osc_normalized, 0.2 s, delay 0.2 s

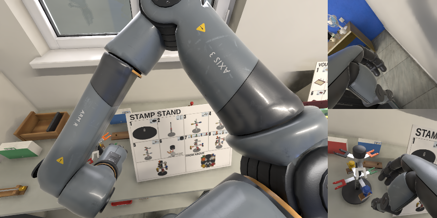R 379 29 163, 25 26 -93, 70 -71 -1, 41, tips 17 18 124, 26 76 124, 6 76 125, -13 40 66. L 378 446 262, 0 0 -100, 91 -42 0, 42, tips 16 -18 123, 26 -76 124, 6 -76 124, -13 -40 67. Base. Camera 120 -40 624, 61 -35 -72, -49 -87 0

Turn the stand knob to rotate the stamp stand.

[-0.010, 0.003, 0.112, -0.051, 0.070, -0.131, 0.08, 0.000, 0.000, 0.000, 0.000, 0.000, 0.000, 0.000, 0.000, 0.000, 0.000, 0.000, 0.000, 0.000, 0.000, 0.000, 0.000, 0.000, 0.000, 0.13, 0.000, 0.000, 0.000, 0.000, 0.000, 0.000, 0.000, 0.000, 0.000, 0.000, 0.000, 0.000, 0.000, 0.000, 0.000]
